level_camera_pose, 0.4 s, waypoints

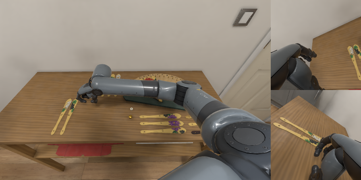R -252 511 404, -2 100 -3, -98 -1 22, 11, tips 17 27 107, 26 65 109, 6 44 75, -13 41 66. L -487 274 206, 0 100 0, 42 0 -91, 96, tips 17 13 122, 29 -106 123, 6 -107 125, -18 -107 121. Base. Head -25 46. Camera 569, 0 72 70, 100 0 0
R437628351498600497402499522011t500500500i500500500m500500500r500500500 L378568301500600500542500409096t500500500i500500500m500500500r500500500 B500500500 E500500

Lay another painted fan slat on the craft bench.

R475621365495600498402496520011
